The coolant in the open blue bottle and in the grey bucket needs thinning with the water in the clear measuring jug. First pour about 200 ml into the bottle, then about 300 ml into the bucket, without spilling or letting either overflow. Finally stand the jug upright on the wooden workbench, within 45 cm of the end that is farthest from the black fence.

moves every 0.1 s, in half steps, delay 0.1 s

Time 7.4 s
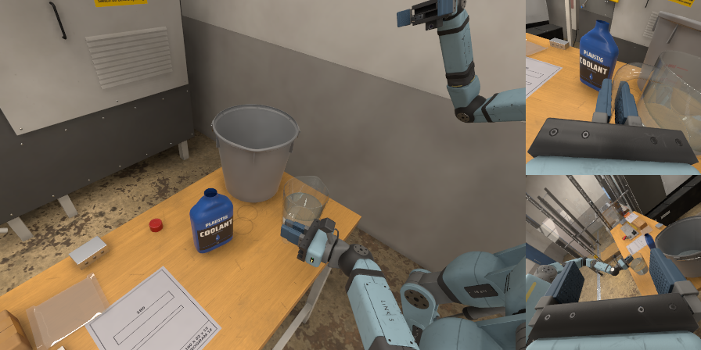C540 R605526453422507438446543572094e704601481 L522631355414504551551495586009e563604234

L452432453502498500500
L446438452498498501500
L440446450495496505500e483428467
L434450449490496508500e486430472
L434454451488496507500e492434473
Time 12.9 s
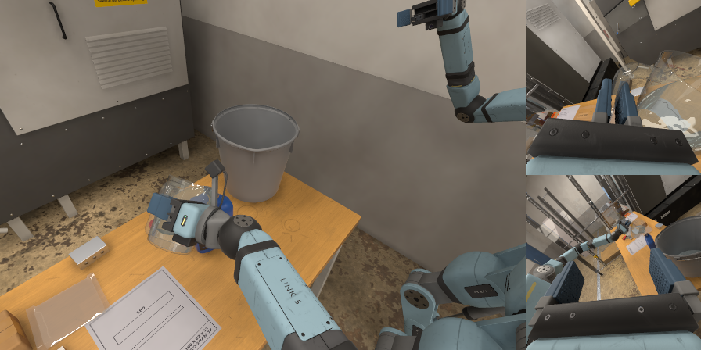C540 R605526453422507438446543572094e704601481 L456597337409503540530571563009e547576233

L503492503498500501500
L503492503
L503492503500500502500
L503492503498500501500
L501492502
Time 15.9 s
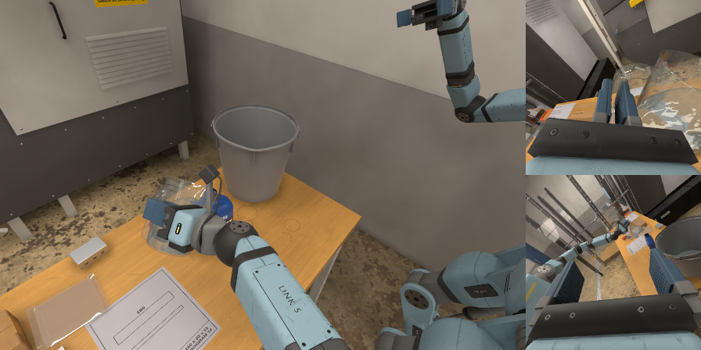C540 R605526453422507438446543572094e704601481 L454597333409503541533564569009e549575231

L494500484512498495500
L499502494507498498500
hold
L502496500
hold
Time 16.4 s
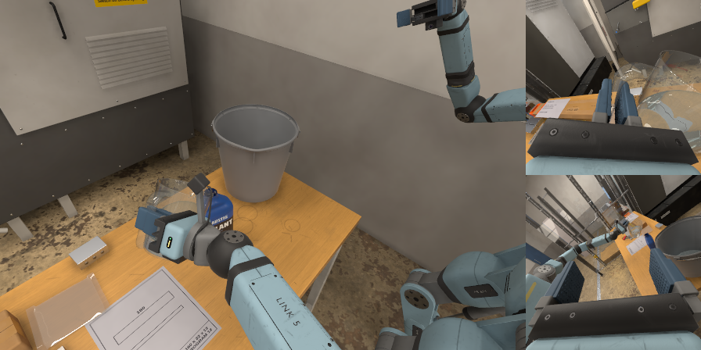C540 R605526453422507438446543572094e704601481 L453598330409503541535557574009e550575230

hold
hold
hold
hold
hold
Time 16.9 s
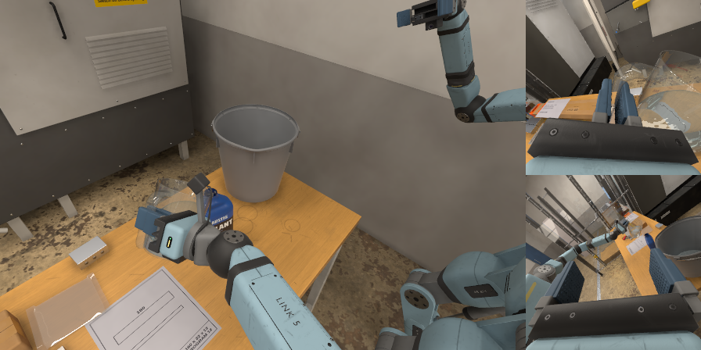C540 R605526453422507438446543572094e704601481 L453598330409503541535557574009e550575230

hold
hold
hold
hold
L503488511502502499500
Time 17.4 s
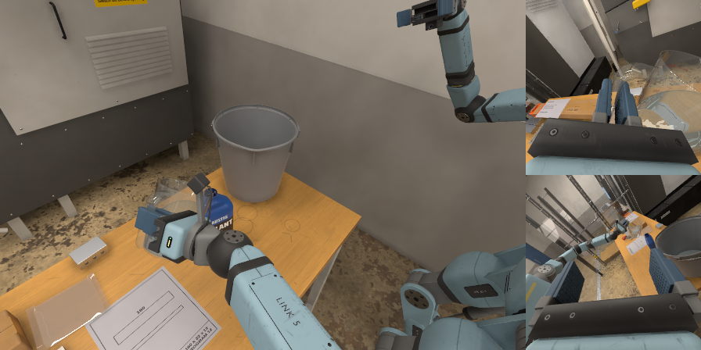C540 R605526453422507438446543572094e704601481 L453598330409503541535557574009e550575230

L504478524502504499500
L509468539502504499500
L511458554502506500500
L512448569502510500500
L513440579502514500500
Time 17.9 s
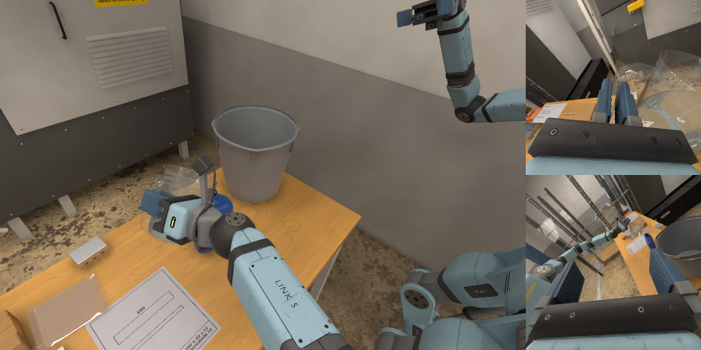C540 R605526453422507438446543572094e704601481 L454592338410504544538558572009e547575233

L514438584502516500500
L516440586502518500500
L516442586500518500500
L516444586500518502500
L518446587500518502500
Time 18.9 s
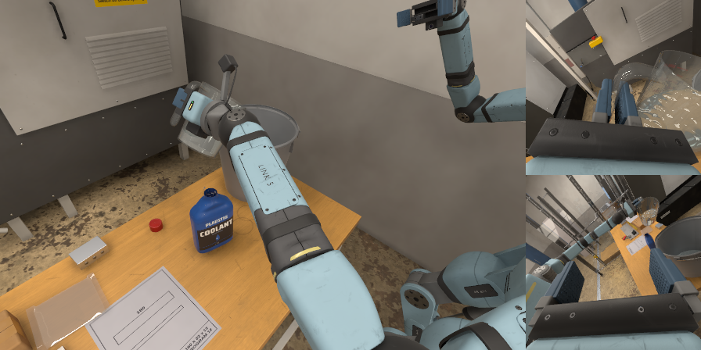C540 R605526453422507438446543572094e704601481 L462564386429504570557561554009e533568261

L520472595500516500500
L518478593500514500500
L516488586502512499500
L515494572502508499500
L512502550500506498500
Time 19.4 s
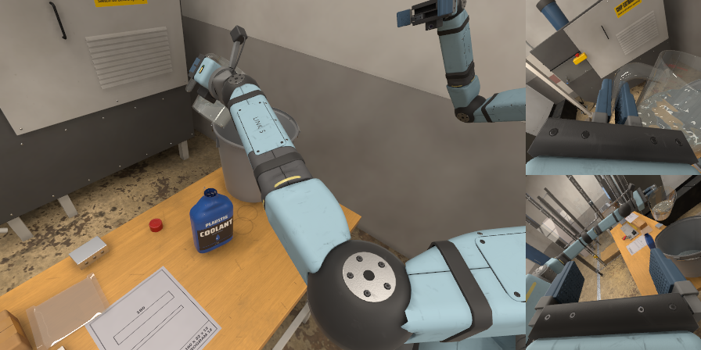C540 R605526453422507438446543572094e704601481 L466557412440503580564562545009e529563282

L507502531
L503500513
hold
hold
hold
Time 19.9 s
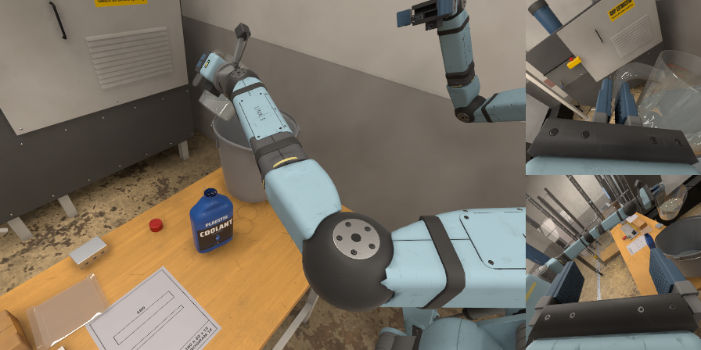C540 R605526453422507438446543572094e704601481 L468558421442504581565563543009e529563289

L502496499
L502496499500500498500
hold
L502494499
hold
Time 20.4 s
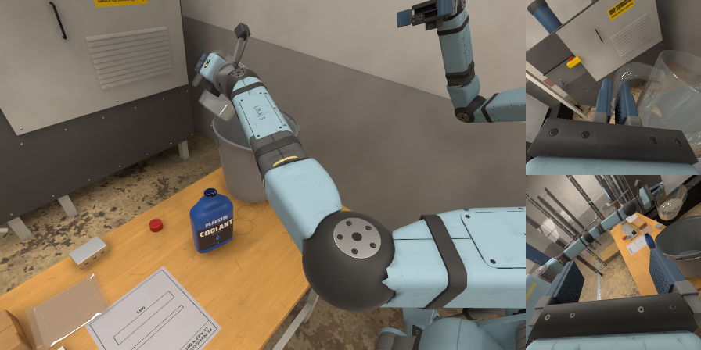C540 R605526453422507438446543572094e704601481 L468558421442504581565563543009e529562289

hold
L500496498
hold
L502496499
hold
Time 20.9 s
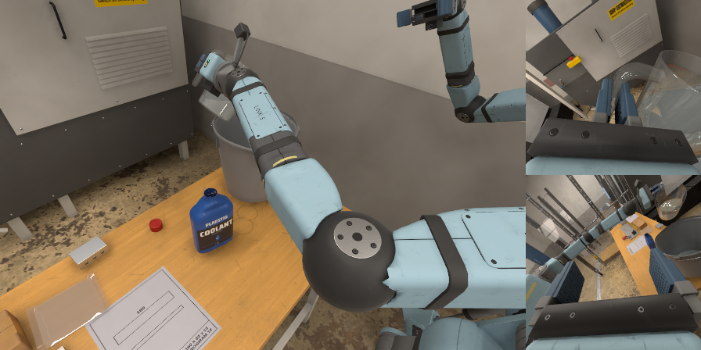C540 R605526453422507438446543572094e704601481 L468558420442504581565563543009e529562289

hold
hold
hold
hold
hold
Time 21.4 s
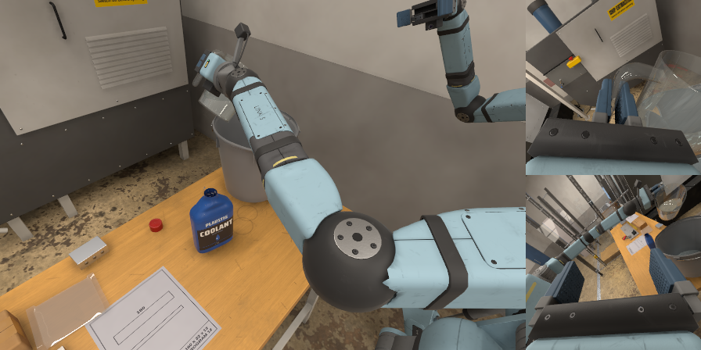C540 R605526453422507438446543572094e704601481 L468558420442504581565563543009e529562289

hold
hold
hold
L504490499501500502500
L506486499499500506500
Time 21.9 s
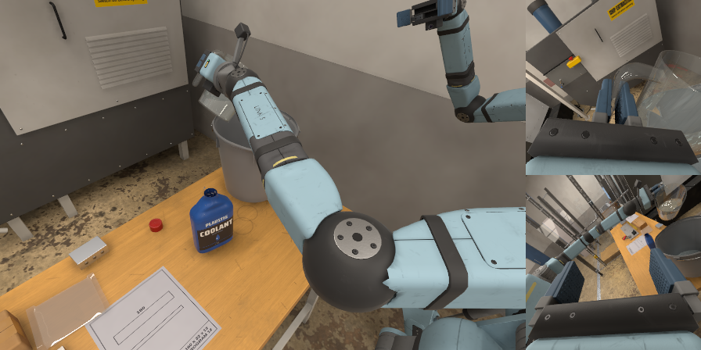C540 R605526453422507438446543572094e704601481 L468558420442504581565563543009e529562289

L508482502496500509500
L511478505493500513500
L513478507490500514500e496468501
L513482507490500514500e495466503
L515484508492500515500
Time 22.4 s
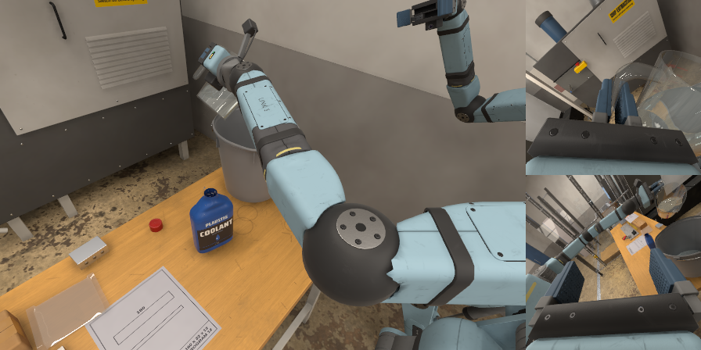C540 R605526453422507438446543572094e704601481 L470554421441503581557572538009e528558289

L515488508492502515500
L513492507491502512500e497472505
L513492505494500509500e497470503
L511492505496500507500e500484502
L509492504497500505500e501496504
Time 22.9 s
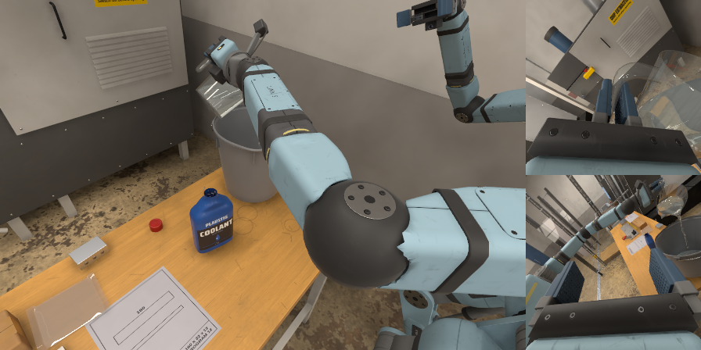C540 R605526453422507438446543572094e703602481 L473552423441503581547582531009e528551290

L508496502497500503500e500498502
L506498501497500503500
L505498503497500505500
L507490506499500506500
L510498502499500506500
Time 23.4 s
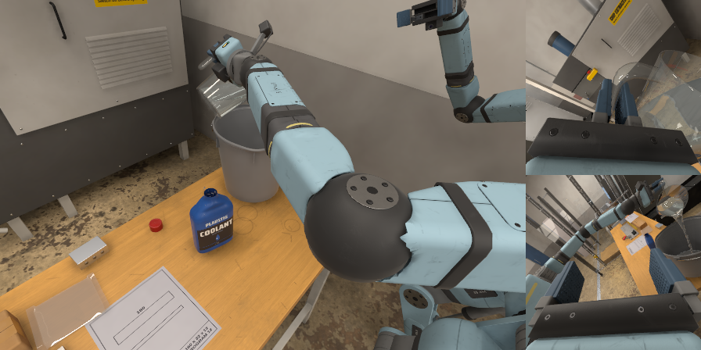C540 R605526453422507438446543572094e703601481 L475552425441503581543586528009e528549290

L508496502497500505500e500484500
L506498501497500505500e499474504
L505496503497500505500e499480504
L507498504497500503500
L507496504497500503500
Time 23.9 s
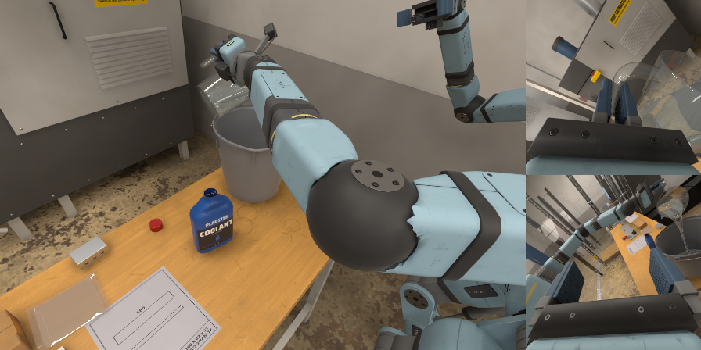C540 R605526453422507438446543572094e703601481 L476552426441502581537589525009e528546291

L507496504497500505500
L509498504497500505500
L509498504497500505500
L507498504497500505500
L507498504497500505500
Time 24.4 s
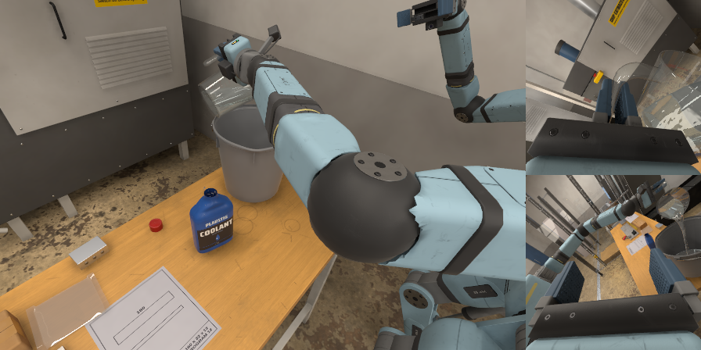C540 R605526453422507438446543572094e703601481 L478552427441502581533592521009e528545292

L509498504497500505500
L509498504497500505500
L507500504497500505500e499490504
L507500504497500505500e501482506
L508500502e501482506
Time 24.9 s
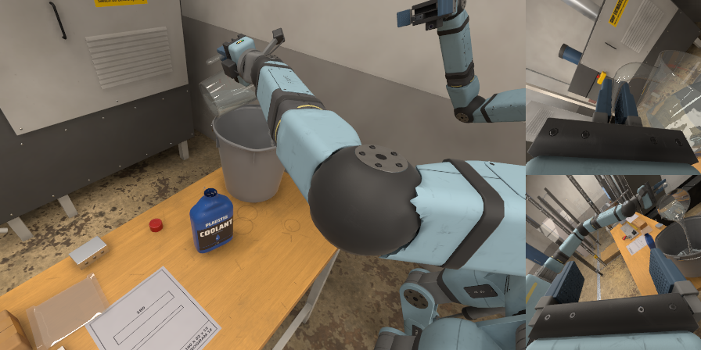C540 R605526453422507438446543572094e704601481 L480552428441502581528594518009e528543293

L500500498500500498500e500496500
L491494494505500495500e499502494
L482496487509500488500e499512487
Re500502500 L478496482513500481500e499514487
L476498482516500477500e499514487
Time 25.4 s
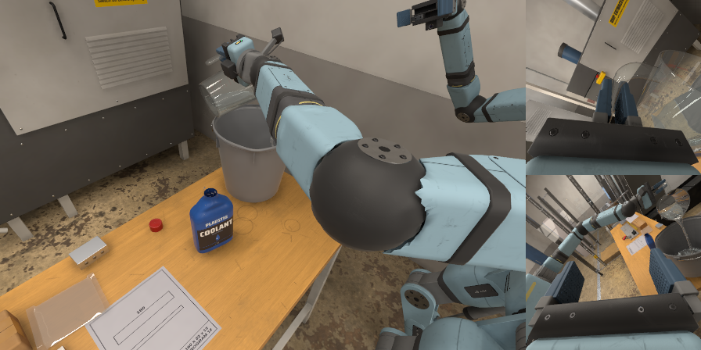C540 R605526453422507438446543572094e704601480 L479552427441502581532593520009e528542292

L475500484516500477500
L477500484515500479500
L480506483515500481500
L483506486515500479500
L484510488515500479500
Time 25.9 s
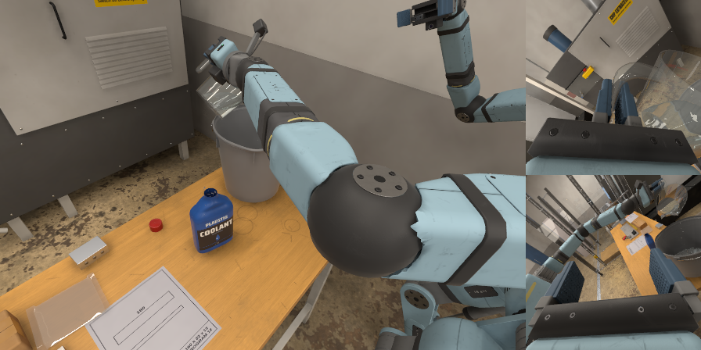C540 R605526453422507438446543572094e704601481 L472553423442503581550580533009e528547289

L486508490513498482500
L489508493509498488500
L497502497506500493500
hold
hold
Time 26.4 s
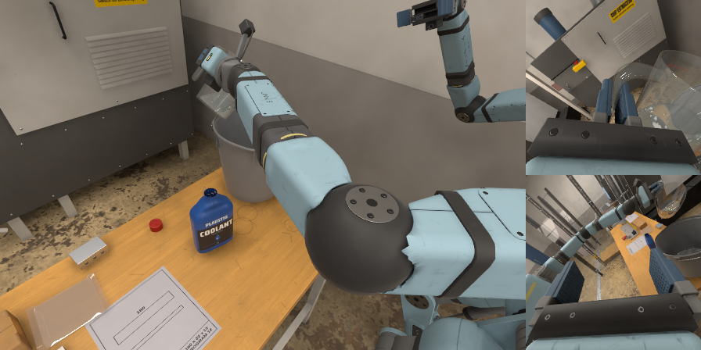C540 R605526453422507438446543572094e704601481 L469555421442503581561568541009e528552288

hold
hold
hold
hold
hold
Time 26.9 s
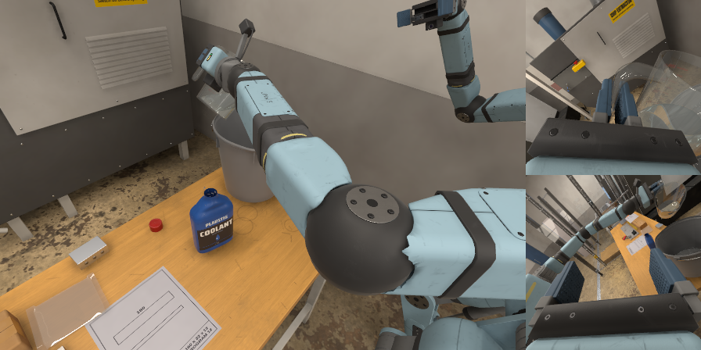C540 R605526453422507438446543572094e704601481 L469555420442503581561568541009e528551288

hold
hold
hold
hold
hold
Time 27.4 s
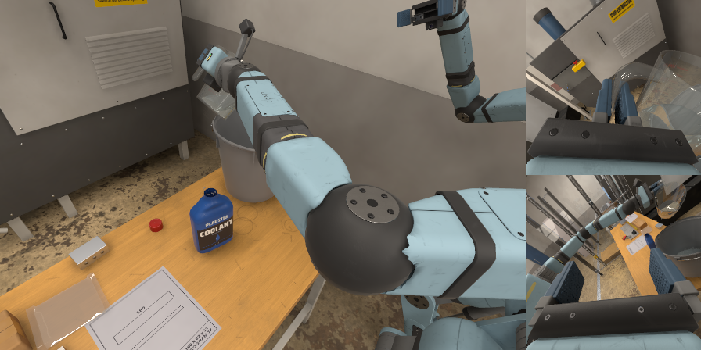C540 R605526453422507438446543572094e704601481 L469555420442503581561568541009e528551288

hold
hold
hold
hold
hold
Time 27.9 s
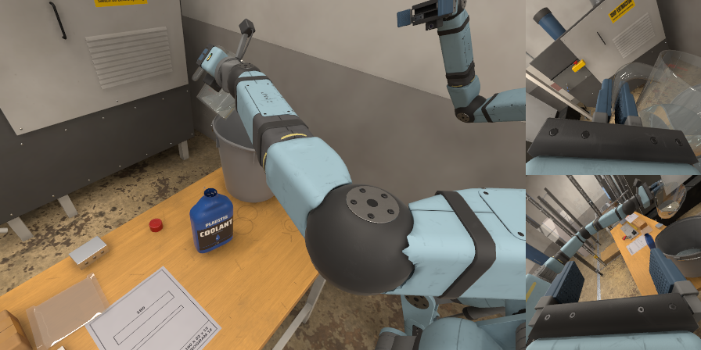C540 R605526453422507438446543572094e704601481 L469555420442503581561568541009e528551288

hold
L508498492
L519498480
L532494462503500497500
L544492447506500493500
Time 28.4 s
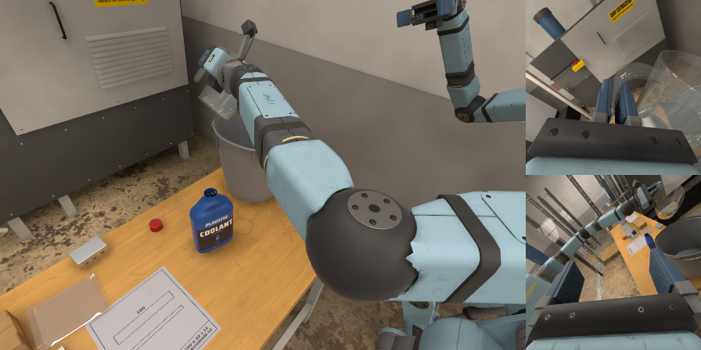C540 R605526453422507438446543572094e704601481 L471555419442503581561568541009e528551285

L553494435509500490500
L561498428512500486500
L564508425515500481500
L563520427516500477500
L558534430518500476500
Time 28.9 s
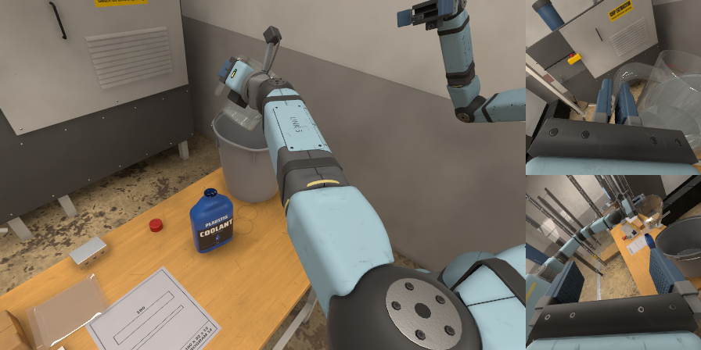C540 R605526453422507438446543572094e704601481 L486556401442504581568557546009e530554264

L555548435521500474500
L549562442521500472500
L541572450519500472500
L535582457519500472500
L531588464519500472500
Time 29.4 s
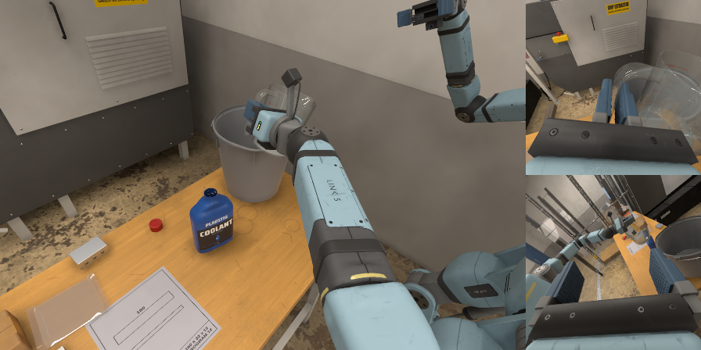C540 R605526453422507438446543572094e704601481 L500570383443504582579529554009e538565246

L526592469518500476500
L521594474516500477500
L518596478513500481500
L515594481512500484500
L512596484509500490500
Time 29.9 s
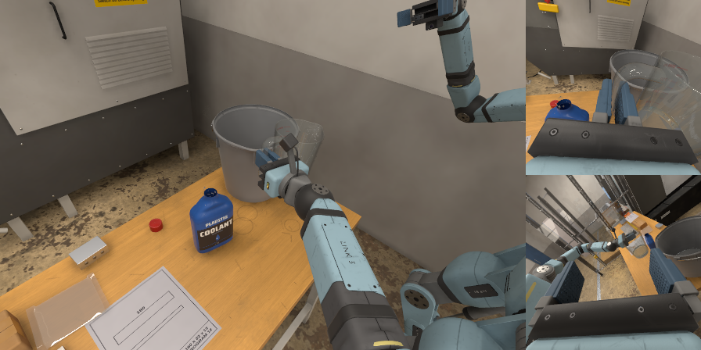C540 R605526453422507438446543572094e704601481 L507596375444503583583503556009e546579239

L510598486504500493500
L509598490e524548504
L508598492e523548508
L506598493
L504596493
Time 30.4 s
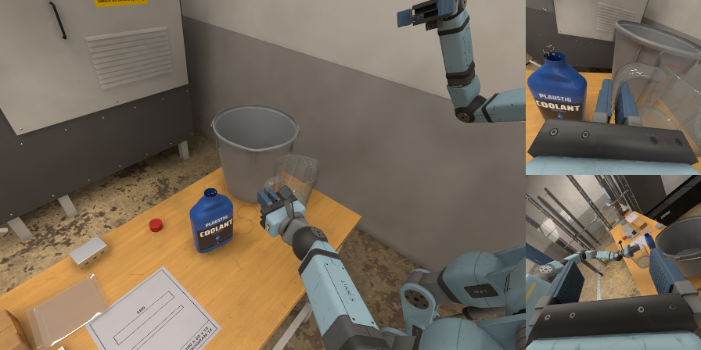C540 R605526453422507438446543572094e704601481 L509623372444503583583496556009e553594239

L503590495
L503582497
L500562498
L500544498
L500536500e501510513
